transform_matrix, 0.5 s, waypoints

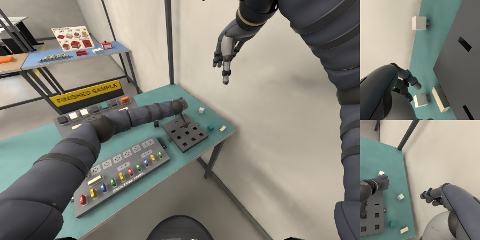R 495 -123 399, 0 0 -100, 100 0 0, 96, tips 15 -12 123, 21 106 124, 4 106 125, -13 107 122, -28 104 102. L 731 19 47, 53 44 -72, -64 77 0, 37, tips 15 -11 125, 15 -82 125, 6 -44 74, -10 -40 66, -21 -39 59. Base. Head 0 45. Camera 132 0 551, 71 0 -71, 0 -100 0
right matrix: 0.000 1.000 0.000 0.495 1.000 0.000 0.000 -0.123 0.000 0.000 -1.000 0.399; gripper: 0.096; thumb: 0.015 -0.012 0.123; index: 0.021 0.106 0.124; middle: 0.004 0.106 0.125; ring: -0.013 0.107 0.122; little: -0.028 0.104 0.102
left matrix: -0.556 -0.636 0.535 0.731 -0.455 0.771 0.444 0.019 -0.695 0.004 -0.719 0.047; gripper: 0.037; thumb: 0.015 -0.011 0.125; index: 0.015 -0.082 0.125; middle: 0.006 -0.044 0.074; ring: -0.010 -0.040 0.066; little: -0.021 -0.039 0.059
base: 0.000 0.000 0.000
head: 0.002 0.786

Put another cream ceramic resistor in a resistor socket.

left matrix: -0.555 -0.635 0.537 0.730 -0.456 0.772 0.442 0.017 -0.696 0.001 -0.718 0.013; thumb: 0.015 -0.010 0.125
